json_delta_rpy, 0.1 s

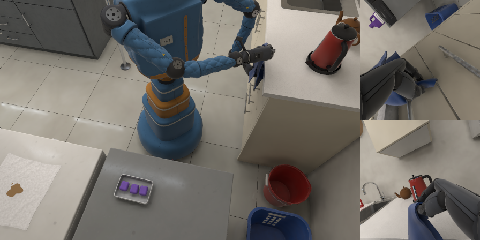R 378 399 1065, -37 83 -41, 79 52 34, 0, tips 17 37 125, 24 51 125, 6 52 125, -13 48 121. L 326 519 772, 71 71 -3, -71 71 0, 0, tips 17 -38 123, 24 -54 124, 6 -45 65, -13 -42 58. Camera 939 -480 1888, -45 28 -85, 54 84 -1

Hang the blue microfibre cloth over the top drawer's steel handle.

{"right": {"grip": 0.01}, "left": {"index": {"index_x": -0.1, "index_y": 1.2, "index_z": -0.2}, "middle": {"middle_x": 0.0, "middle_y": 0.0, "middle_z": -1.5}}}
